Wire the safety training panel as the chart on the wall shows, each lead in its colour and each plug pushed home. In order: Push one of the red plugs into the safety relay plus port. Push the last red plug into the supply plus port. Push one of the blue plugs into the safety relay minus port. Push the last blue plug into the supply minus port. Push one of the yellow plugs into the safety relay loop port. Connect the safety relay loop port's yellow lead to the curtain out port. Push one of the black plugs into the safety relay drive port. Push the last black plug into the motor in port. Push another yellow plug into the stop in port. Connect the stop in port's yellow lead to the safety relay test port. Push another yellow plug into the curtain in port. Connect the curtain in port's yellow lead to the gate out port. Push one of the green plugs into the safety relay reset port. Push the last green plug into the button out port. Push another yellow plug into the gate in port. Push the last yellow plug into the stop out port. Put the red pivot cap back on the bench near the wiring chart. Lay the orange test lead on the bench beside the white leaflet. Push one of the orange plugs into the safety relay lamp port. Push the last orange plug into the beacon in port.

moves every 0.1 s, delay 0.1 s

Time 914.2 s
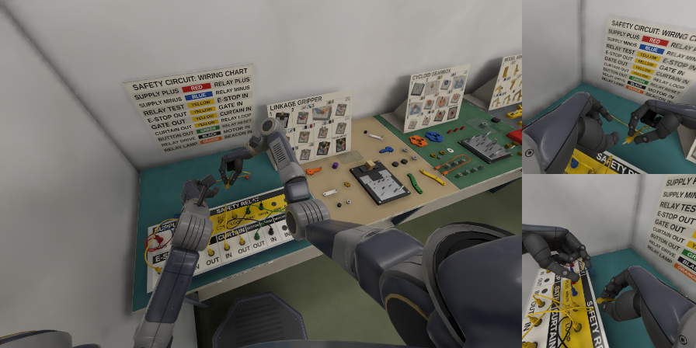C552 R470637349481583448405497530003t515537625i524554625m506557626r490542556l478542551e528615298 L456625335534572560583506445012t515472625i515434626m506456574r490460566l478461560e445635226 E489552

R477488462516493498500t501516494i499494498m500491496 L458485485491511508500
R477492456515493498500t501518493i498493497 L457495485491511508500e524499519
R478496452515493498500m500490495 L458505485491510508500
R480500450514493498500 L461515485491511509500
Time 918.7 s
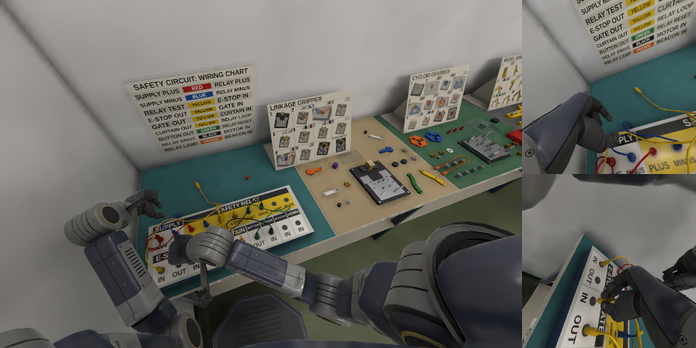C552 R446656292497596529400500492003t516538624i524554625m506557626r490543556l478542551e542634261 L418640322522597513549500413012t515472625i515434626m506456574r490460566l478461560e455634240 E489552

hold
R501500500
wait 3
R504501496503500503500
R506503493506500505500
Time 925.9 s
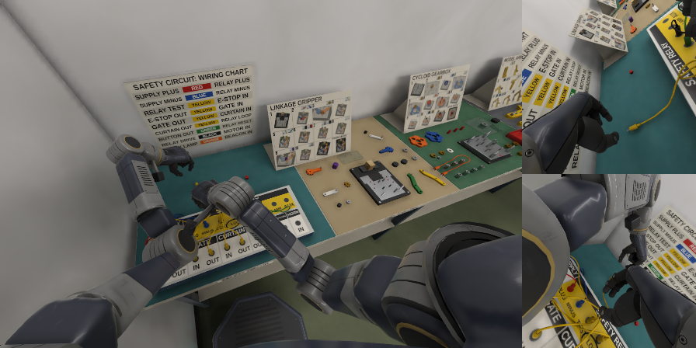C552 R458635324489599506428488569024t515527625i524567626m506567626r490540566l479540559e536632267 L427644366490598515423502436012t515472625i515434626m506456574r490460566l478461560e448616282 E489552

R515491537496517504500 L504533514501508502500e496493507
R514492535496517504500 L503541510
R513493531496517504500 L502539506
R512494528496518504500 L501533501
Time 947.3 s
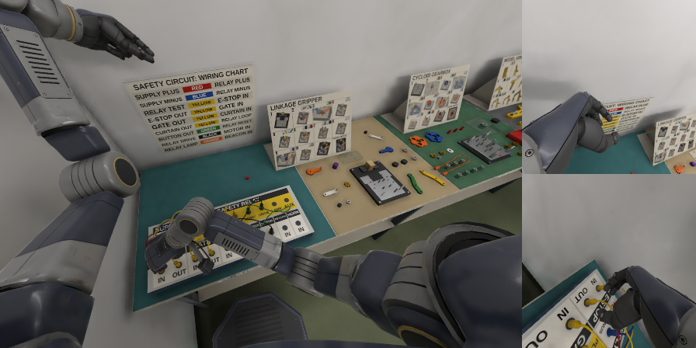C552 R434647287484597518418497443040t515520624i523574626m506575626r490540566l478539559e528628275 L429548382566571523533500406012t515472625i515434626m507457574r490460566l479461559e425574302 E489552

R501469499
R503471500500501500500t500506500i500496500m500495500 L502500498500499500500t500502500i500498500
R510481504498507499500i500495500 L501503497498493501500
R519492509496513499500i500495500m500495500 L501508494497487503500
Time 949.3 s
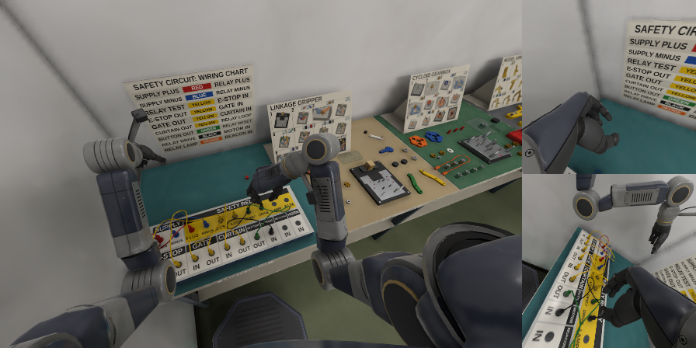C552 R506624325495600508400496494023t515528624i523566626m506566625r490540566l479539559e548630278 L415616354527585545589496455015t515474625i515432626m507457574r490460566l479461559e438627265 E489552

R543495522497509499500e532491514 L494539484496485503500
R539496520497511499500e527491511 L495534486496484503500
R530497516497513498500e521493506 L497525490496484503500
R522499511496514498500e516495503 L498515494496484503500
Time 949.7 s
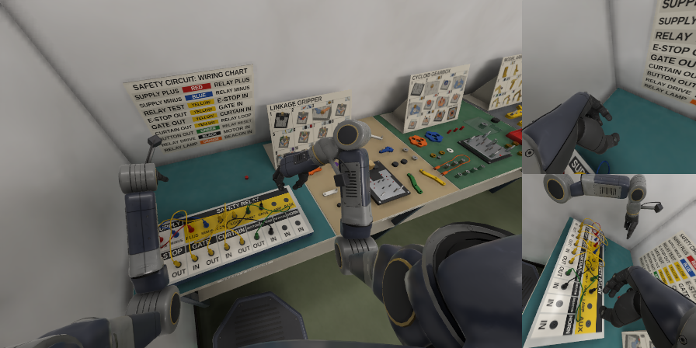C552 R524622335498600504400497508023t515528624i523566626m506566625r490540566l479539559e562627284 L412633348513589544597498476015t515474625i515432626m507457574r490460566l479461559e441632253 E489552

R512500506497510499500e509497501 L499507497497490502500
hold
hold
hold
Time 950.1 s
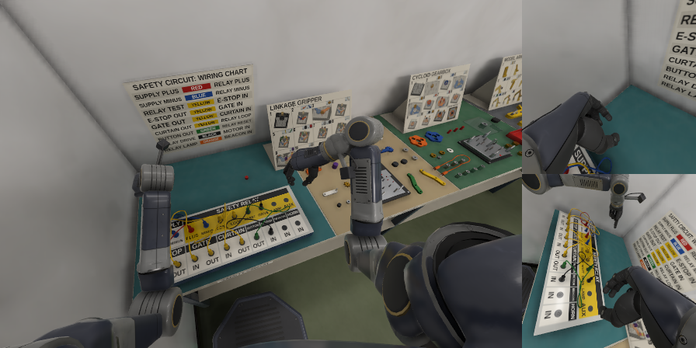C552 R530622338499600499403499523023t515528625i523566626m506566625r490540566l479539559e566626284 L411638346504591542600500491015t515474625i515432626m507457574r490460566l479461559e442632254 E489552

hold
hold
R499500498 L499500499
hold
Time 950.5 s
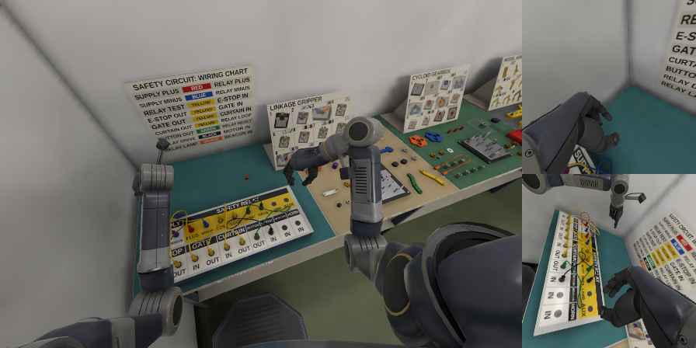C552 R530622338499600500403500522023t515528625i523566626m506566625r490540566l479539559e566626284 L411638346504591542600500491015t515474625i515432626m507457574r490460566l479461559e442632254 E489552

hold
hold
B501497497
L500499499 B504487486
R501500500 B507473472
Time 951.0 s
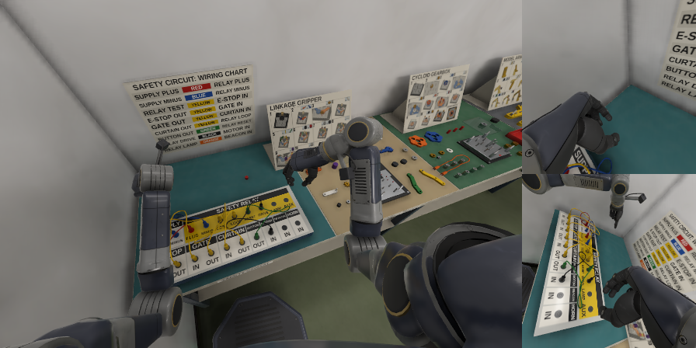C552 R530622338500600500403500522023t515528624i523566626m506566625r490540566l479539559e569626285 L411638346504591542600500491015t515474625i515432626m507457574r490460566l479461559e445632256 E489552

B510460459
B512451450
B513447445
B512449447
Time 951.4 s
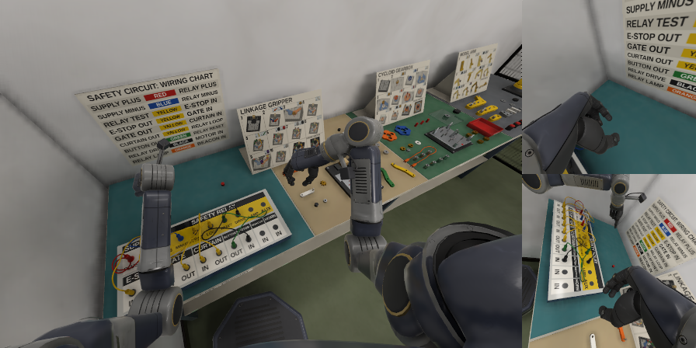C552 R531622338500600500403500523023t515528625i523566626m506566625r490540566l479539559e568626284 L412638347504591542600500491015t515474625i515432626m507457574r490460566l479461559e444632254 E489552

B510456454
B508467465
B505481479
hold
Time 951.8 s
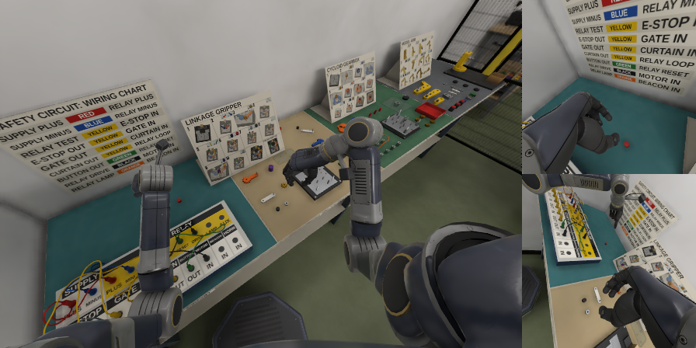C552 R529623337499600500403499522023t515528625i523566626m506566625r490540566l479539559e564626283 L410637345503591542600501491015t515474625i515432626m507457574r490460566l479461559e440632253 E489552

hold
hold
hold
hold
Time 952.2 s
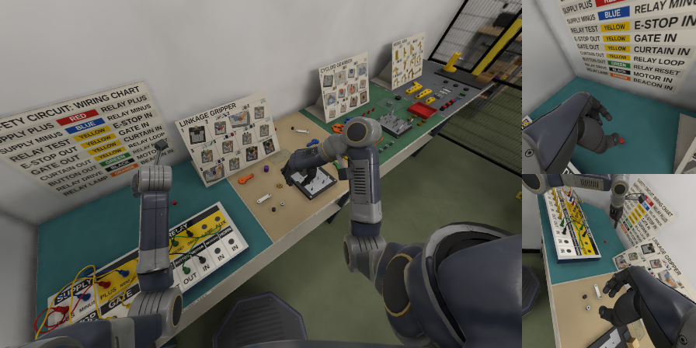C552 R529622338500600500403500522023t515528625i523566626m506566625r490540566l479539559e567626284 L411638346504591542600500491015t515474625i515432626m507457574r490460566l479461559e443632254 E489552

hold
hold
hold
hold
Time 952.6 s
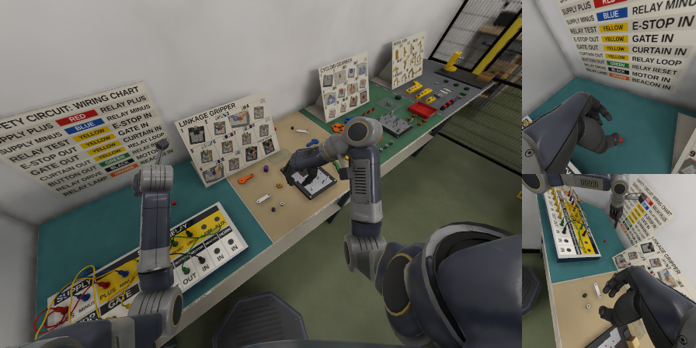C552 R530623338499600500403499522023t515528625i523566626m506566625r490540566l479539559e566626284 L411638346504591542600500491015t515474625i515432626m507457574r490460566l479461559e442632254 E489552

L498511500
L497523502
L496531503
L496536503
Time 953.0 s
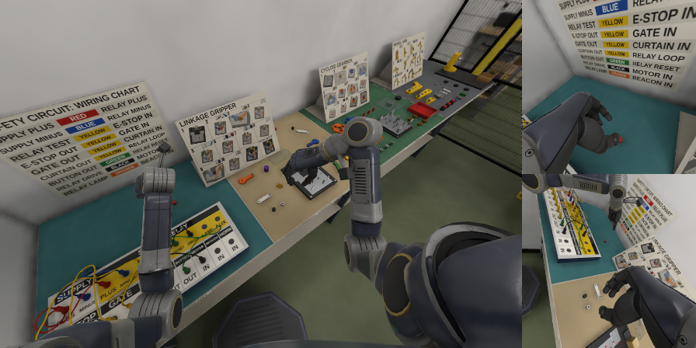C552 R530622338500600500403500522023t515528625i523566626m506566625r490540566l479539559e566626284 L410643347504591542600500491015t515474625i515432626m507457574r490460566l479461559e443632252 E489552

L496538503
L496537502
L498533501501499500500
L499528500
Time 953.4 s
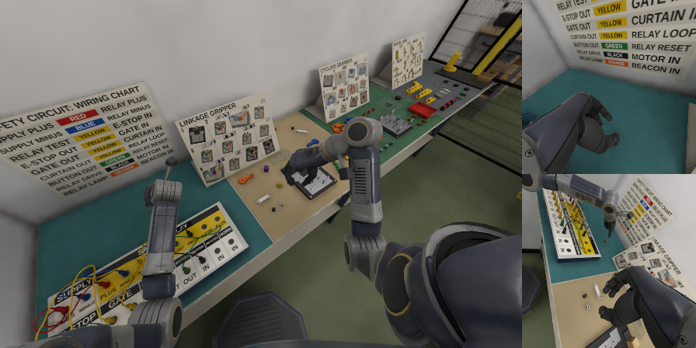C552 R530622338500600500403500522023t515528625i523566626m506566625r490540566l479539559e566626284 L408661349504591542600500491015t515474625i515432626m507457574r490460566l479461559e443633248 E489552

L500522499
L499517499
L500513499
L500511499
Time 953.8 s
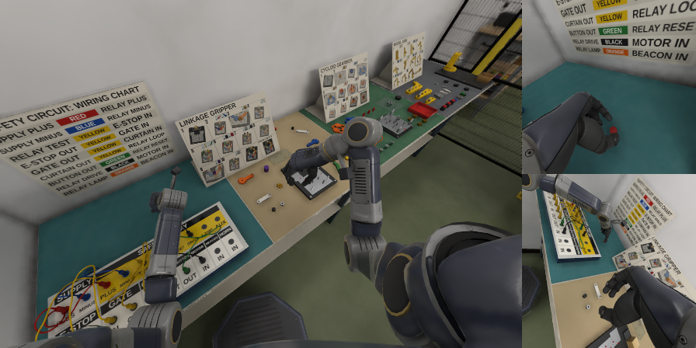C552 R530622338499600500403500522023t515528625i523566626m506566625r490540566l479539559e566626284 L408670349504591542600500491015t515474625i515432626m507457574r490460566l479461559e443634247 E489552

L500509499
L500507499t500494500i500505500
L500504499
L500503498t500494500i500506500
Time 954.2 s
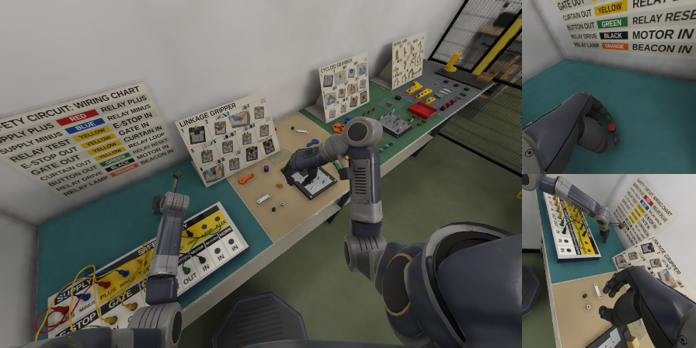C552 R530622338499600500403500522023t515528625i523566626m506566625r490540566l479539559e566626284 L408674349504590543600500491012t516472625i515435626m507457574r490460566l479461559e443634246 E489552

Lt499494500i500506500
Lt499494500i501506500
Lt499493499i501506500
Lt499495498i501503499
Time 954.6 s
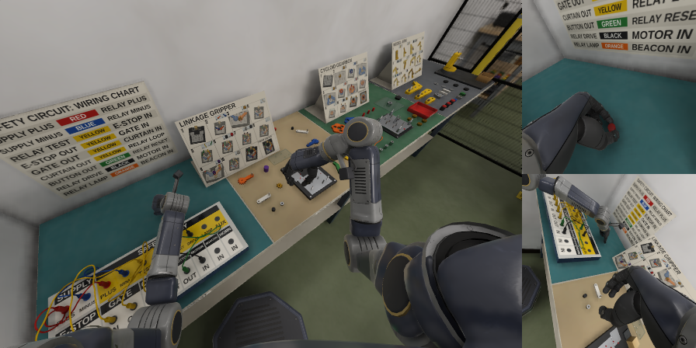C552 R530623338499600500403499522023t515528625i523566626m506566625r490540566l479539559e566626284 L408674349504590543600500491005t516469626i516441626m507457574r490460566l479461559e443634247 E489552

Lt499491497i501507497m500500499r500500499l500499499
Lt499489496i501509496m500500497r500500497l501500497
Lt499489497l501499497
Lm500500497r500500497
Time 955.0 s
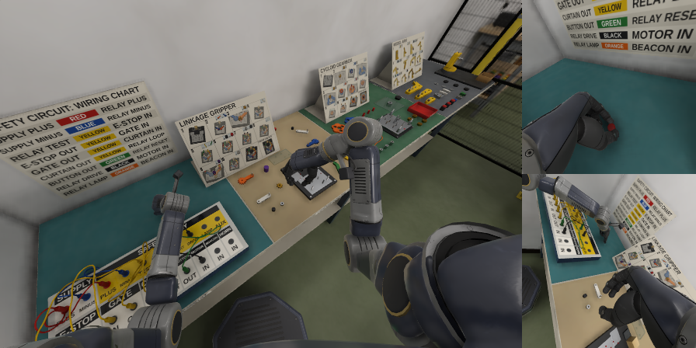C552 R530623338499600500403499522023t515528625i523566626m506566625r490540566l479539559e566626284 L408674349504590543600500491004t517468625i516442625m507457573r491460565l479461558e443634246 E489552

Lm500500497r500500497l501500498
Lm500500497l500500498
Lm500500497r499500497l500500498
L498502498
L497496499m500500497r500500497l500499498
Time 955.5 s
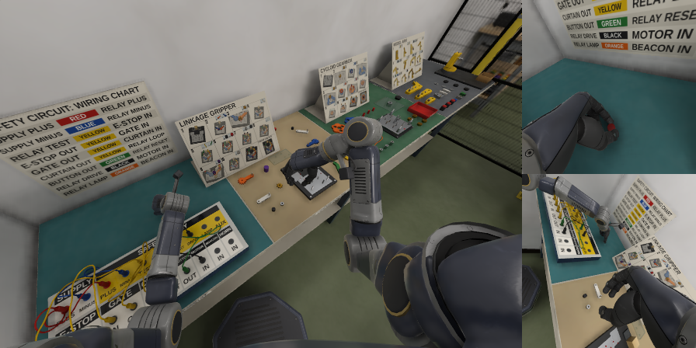C552 R530622338499600500403499522023t515528625i523566626m506566625r490540566l479539559e566626284 L408675349504590543600500491003t517468625i516442625m507456568r490460560l479460554e443634246 E489552

L493488501
L486482507t500491498i501507498m500500497r500499498l500499498
L478481511t501494499i501505499m500499499
L469483515t501495499m500500501r499498501l500500501
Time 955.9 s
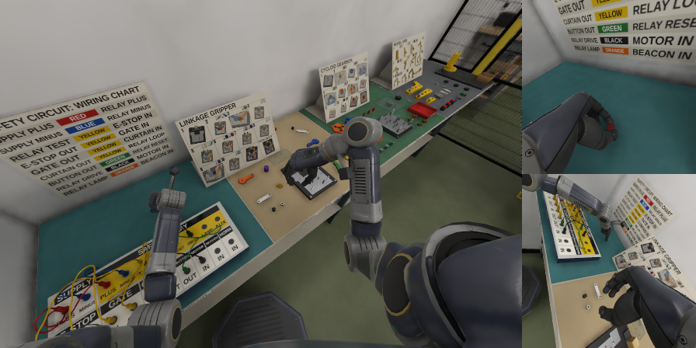C552 R530622338500600500403500522023t515528625i523566626m506566625r490540566l479539559e566626284 L405670351504590542600500492003t515467625i516442625m507456565r490460558l479459552e443633249 E489552

L463487519r500499502
L460492521m499500502l500501502
L459496522
L460500521
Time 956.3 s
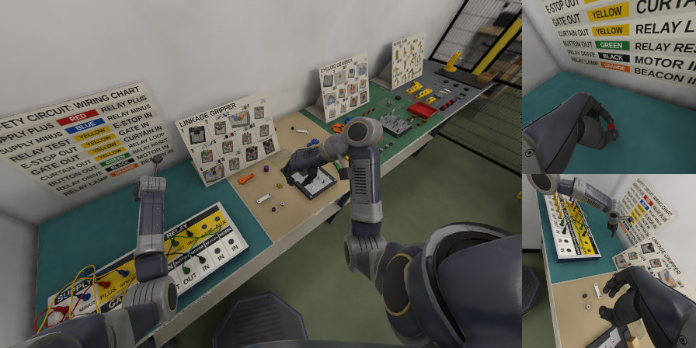C552 R530622338499600500403500522023t515528625i523566626m506566625r490540566l479539559e566626284 L390665359504591542600500491004t516467625i516441626m507456566r490458559l478459553e438629260 E489552

L463503519t501493498i501508498
L469506515t501492498r500500499l501499499
L475509512t501491497i501509497m500500499
L484511508t501490497i501510496m500500498r500499498l500499498
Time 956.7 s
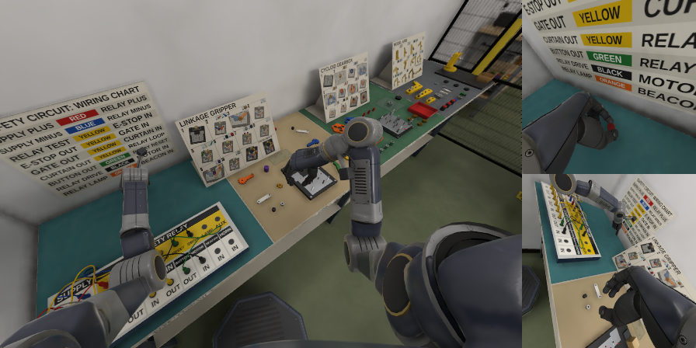C552 R530622338500600500403500522023t515528625i523566626m506566625r490540566l479539559e566626284 L372667369504591542600500491003t516467625i516441626m506456567r490458559l479460553e429620273 E489552

L491511504m500500497
L497507501i501509497r499499498
Lt501493498i501506498
Lt501495499i501504499m500500501r500500501l501500501
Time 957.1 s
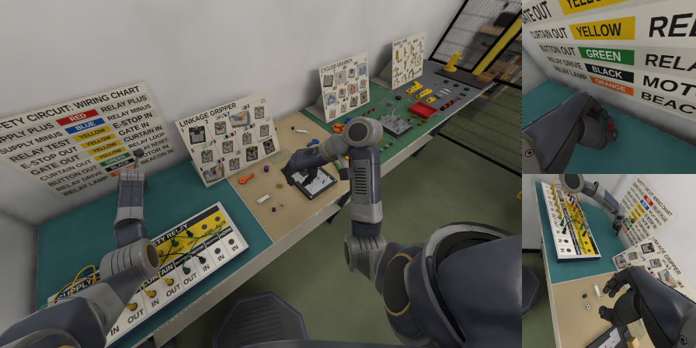C552 R530622338500600500403500522023t515528625i523566626m506566625r490540566l479539559e566626284 L368671371504591542600500491003t516466625i516442625m506456564r490457557l478459552e427618275 E489552

L501500498i501505499m500500503r500501502
Lr500501502l501501502
Lm500500502r500501502
L500501500
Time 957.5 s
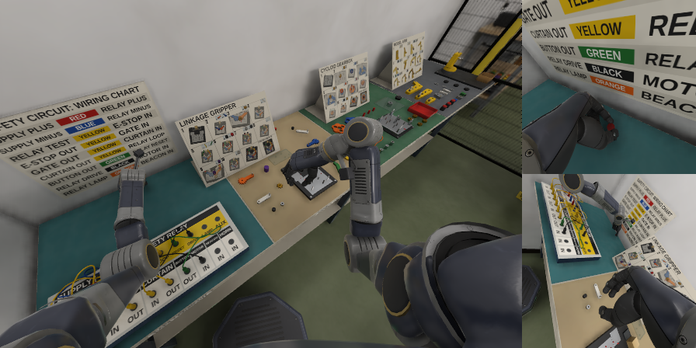C552 R530622338500600500403500522023t515528625i523566626m506566625r490540566l479539559e566626284 L368671371504591542600500492003t516467625i516441626m506456566r490458559l479459553e427618275 E489552

L501504500
L501506500
L501506500
L501505499
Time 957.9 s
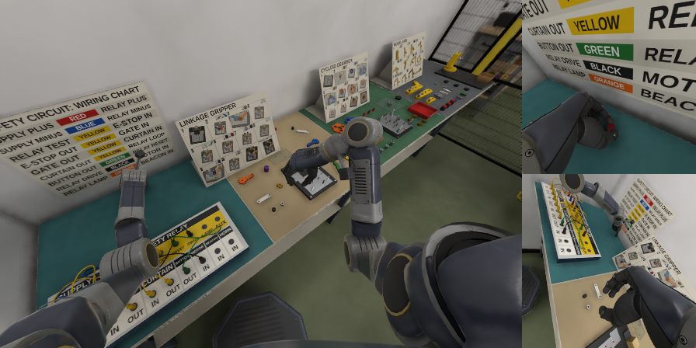C552 R530622338500600500403500522023t515528625i523566626m506566625r490540566l479539559e566626284 L368674371504591542600500492004t516467625i516441626m506456567r490459560l479460554e427617276 E489552

L500503499
L500502498
hold
Lt500497499i500503499
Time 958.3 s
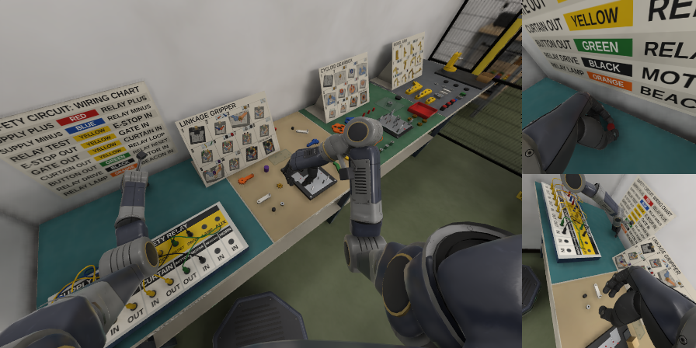C552 R530622338499600500403500522023t515528625i523566626m506566625r490540566l479539559e566626284 L368674372503590543600500491003t517467625i516441626m506456567r490459560l479460554e426617276 E489552

Lt499500500i499500500
Lt500502500i500498500
Lt500503500i500497500
Lt500504500i500496500
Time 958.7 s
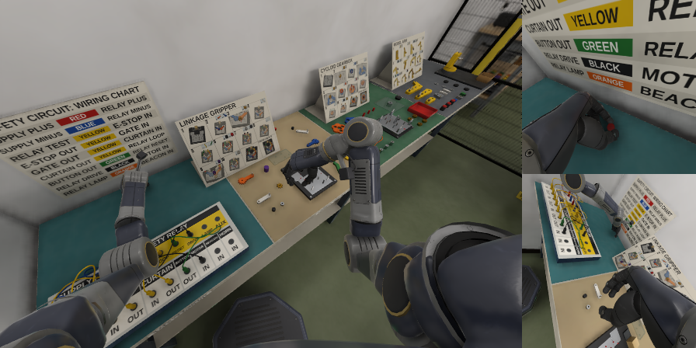C552 R530622338499600500403500522023t515528625i523566626m506566625r490540566l479539559e566626284 L368674372503590543600500491005t517468625i516440626m506456567r490459560l479460554e426617276 E489552

Lt499508500i499491500m500500502r500500502l500500501
Lt498509500i499490500m500501503r500501503l500501503
Lt498508500i499490500m500501504r500502503l500501504
Lt497506500m500501504r500501503l500501504
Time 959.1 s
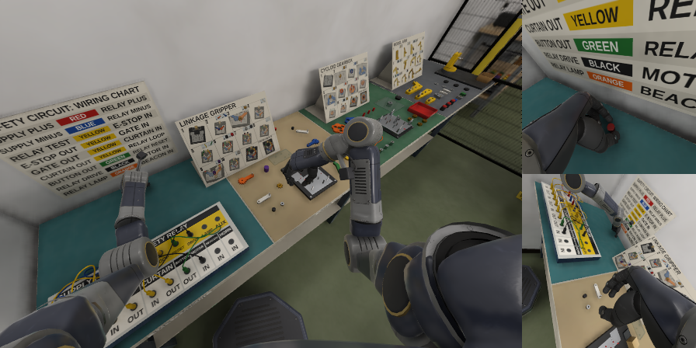C552 R530622338499600500403500522023t515528625i523566626m506566625r490540566l479539559e566626284 L368675372503590543600500492013t517473624i516434625m506456569r490459562l479460555e426617276 E489552

Li499496500l500500502
Lt497501500i499500500m500500503r500500503l500500502
Lt499496500i500503500r500500501l501500501
L501499498t500491499i501508499m500499498r500499498l501499498
L501496498t500490498i501508498m500500497r500500497
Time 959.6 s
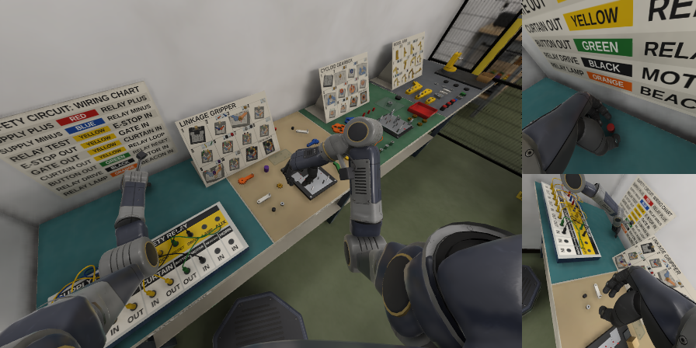C552 R530622338499600500403500522023t515528625i523566626m506566625r490540566l479539559e566626284 L368674372503590543600500492018t516476624i515429625m506457574r490460566l478461560e426617276 E489552

L501488498t500492498i501507498m500500497r500500497
L503478497t499505501i499497501m500500502r500500502l500500502
L507469493r500500502l500500502
L513462488r500500502
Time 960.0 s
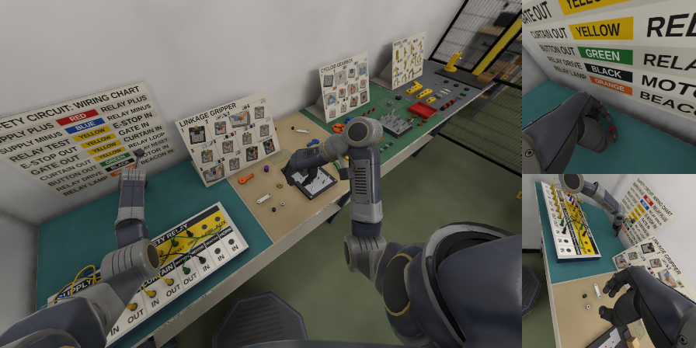C552 R530622338500600500403500522023t515528625i523566626m506566625r490540566l479539559e566626284 L369669371503591542600500492006t516467623i516437624m506457571r490460563l479460557e428619275 E489552

L519460483m500500502r500500501l500501501
L524461479r500500501
L528464476
L530467474
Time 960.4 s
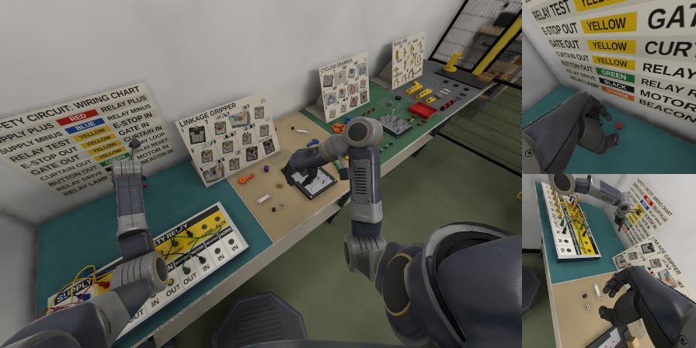C552 R530622338500600500403500522023t515528625i523566626m506566625r490540566l479539559e566626284 L377652364503590543600500492014t515474624i515432625m506457574r490460566l479461560e433624269 E489552

L532469473
L533472471
L534474470
L536476470
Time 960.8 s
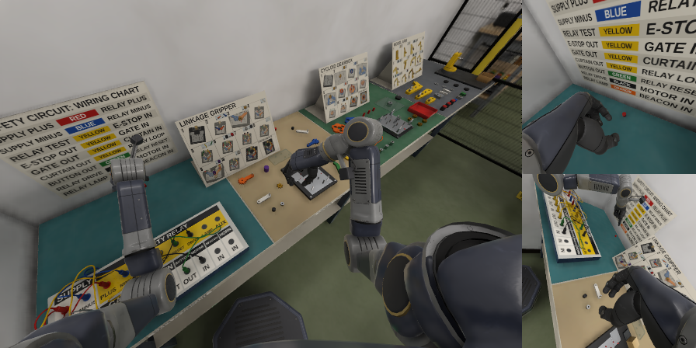C552 R530622338500600500403500522023t515528625i523566626m506566625r490540566l479539559e566626284 L391639352503590543600500492015t515474624i515432625m506457574r490460566l479461560e438629261 E489552

L536478469
L536480468
L536482469
L534484471
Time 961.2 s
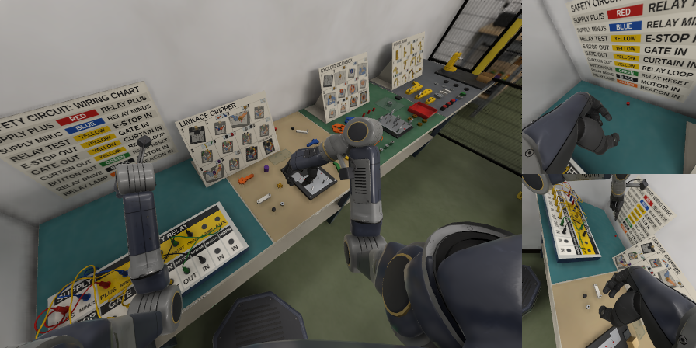C552 R530622338500600500403500522023t515528625i523566626m506566625r490540566l479539559e566626284 L409628337503590543600500492015t515474624i515432625m506457574r490460566l479461560e443632252 E489552

L530487474
L526490478
L517494484
L507497493
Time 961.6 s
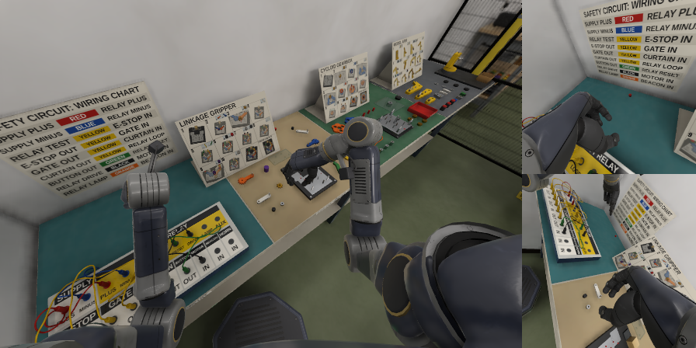C552 R530622338499600500403500522023t515528625i523566626m506566625r490540566l479539559e566626284 L420623328503590543600500492015t515474624i515432625m506457574r490460566l479461560e445633249 E489552

hold
hold
hold
B500499500
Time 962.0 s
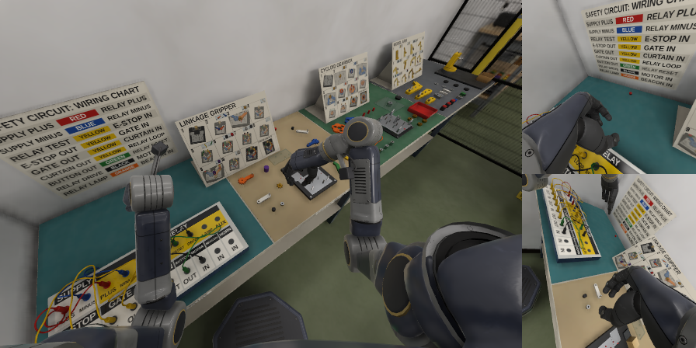C552 R530622338500600500403500522023t515528625i523566626m506566625r490540566l479539559e566626284 L422622326503590542600500492015t515474624i515432625m506457574r490460566l479461560e445633248 E489552

L500500498 B501495502
B502489504
B504484505
B505479507
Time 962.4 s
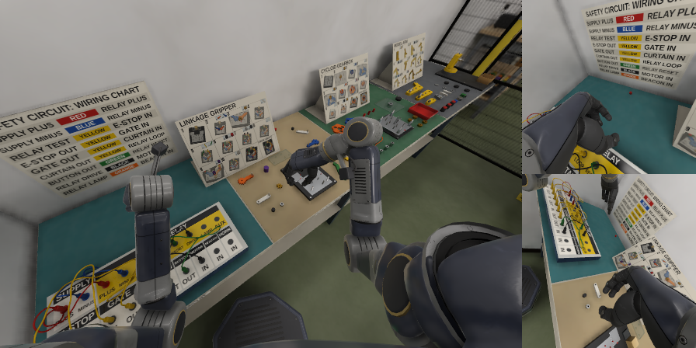C552 R530622338500600500403500522023t515528625i523566626m506566625r490540566l479539559e568626285 L422622326504590542600500492015t515474624i515432625m506457574r490460566l479461560e447633249 E489552

B506473509
B507468511
B508464512
B509460514
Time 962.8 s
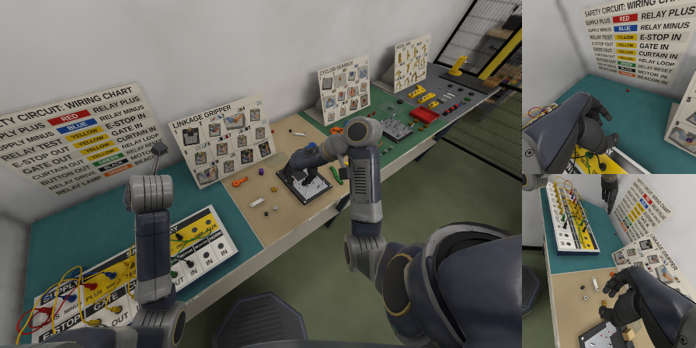C552 R530622338500600500403500522023t515528625i523566626m506566625r490540566l479539559e567626284 L422622326504590542600500492015t515474624i515432625m506457574r490460566l479461560e446633248 E489552

B510455515
B511451517
B512447518
B513444519
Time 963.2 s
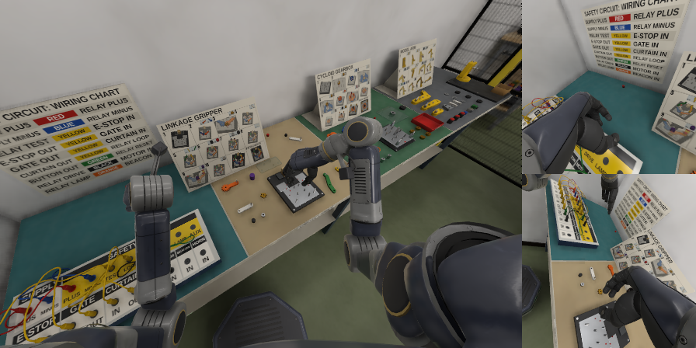C552 R530622338500600500403500522023t515528625i523566626m506566625r490540566l479539559e567626285 L422622326504590542600500492015t515474624i515432625m506457574r490460566l479461560e446633248 E489552

B514442520
B514439521
B515437522
B515435522
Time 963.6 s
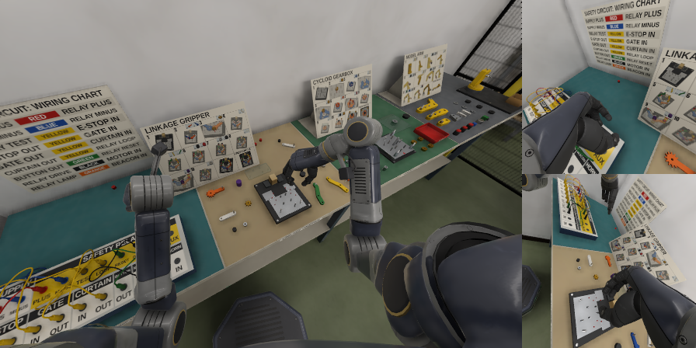C552 R530622338500600500403500522023t515528625i523566626m506566625r490540566l479539559e569626286 L422622326504591542600500492015t515474624i515432625m506457574r490460566l479461560e449633249 E489552

B516434522
B516433523
B516433523
B516433523
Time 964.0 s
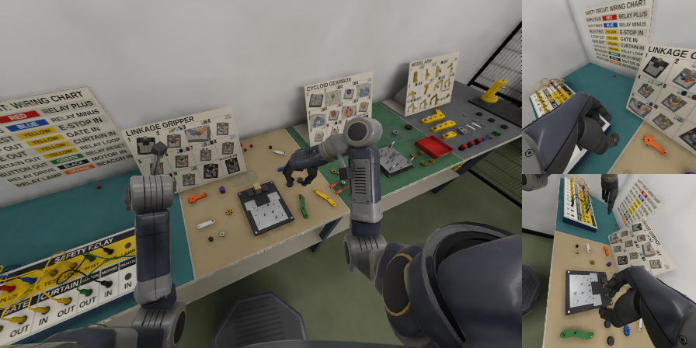C552 R530622338499600500403500522023t515528625i523566626m506566625r490540566l479539559e566626284 L422622326504590542600500492015t515474624i515432625m506457574r490460566l479461560e445633248 E489552

B516434523
B515434523
B515436522
B515438521
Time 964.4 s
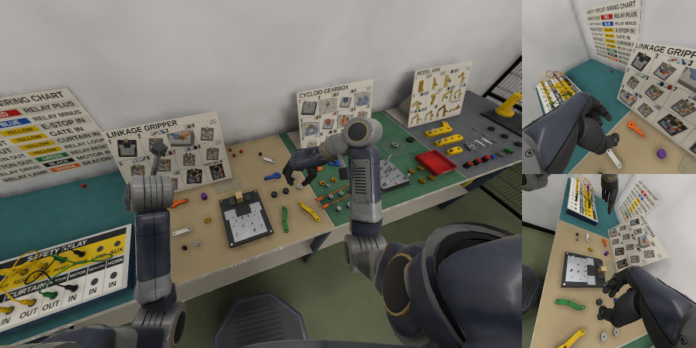C552 R530622338499600500403500522023t515528625i523566626m506566625r490540566l479539559e566626284 L422622326504591542600500492015t515474624i515432625m506457574r490460566l479461560e445633248 E489552

B514440520
B513442520
B512445519
B512449518
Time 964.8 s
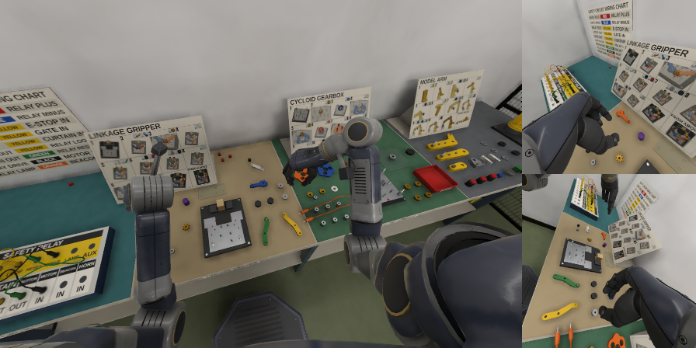C552 R529623338499600500403499522023t515528625i523566626m506566625r490540566l479539559e568626286 L422622326503591542600500492015t515474624i515432625m506457574r490460566l479461560e447633249 E489552

B511453516
L498500499 B510457515
B509461513
B508466512
